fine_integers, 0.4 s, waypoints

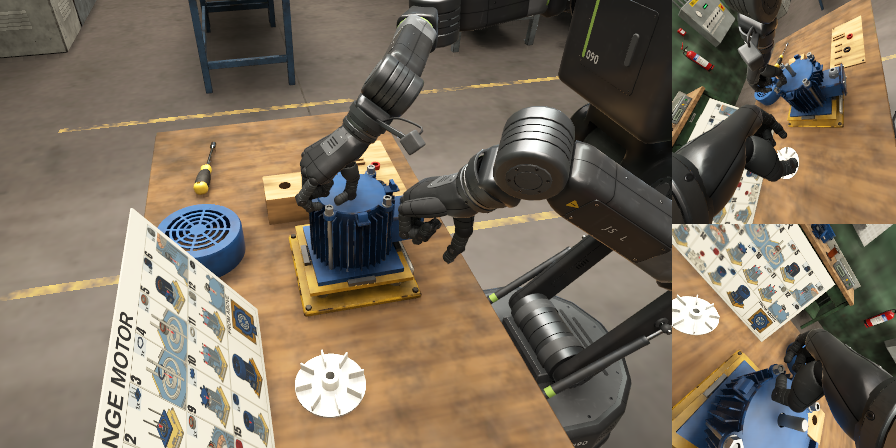R 607 104 192, 3 -12 -99, 98 22 0, 10, tips 18 29 107, 18 65 108, 7 43 74, -10 40 66, -21 39 59. L 495 283 243, 0 0 -100, -57 82 0, 22, tips 15 -21 124, 15 -72 125, 6 -44 74, -10 -40 66, -21 -39 59. Base. Camera 720 756 702, -15 -76 -64, -98 20 -1
60712,10442,19217,19048,23734,-1145,1024,1763,2898,10677,1770,6520,10796,659,4322,7412,-960,4028,6561,-2128,3892,5925,49450,28323,24303,-9363,29954,-35,2202,1507,-2110,12446,1540,-7231,12520,639,-4392,7442,-965,-3998,6634,-2142,-3902,5938,0,0,0

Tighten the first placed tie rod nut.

60728,10465,19185,16291,25681,-895,1020,1758,2917,10676,1773,6448,10732,660,4328,7353,-975,4070,6532,-2103,3934,5932,49443,28326,24297,-9423,30024,5,2194,1511,-2119,12447,1502,-7390,12496,634,-4395,7454,-972,-4044,6582,-2094,-3881,5945,-3,-7,-7
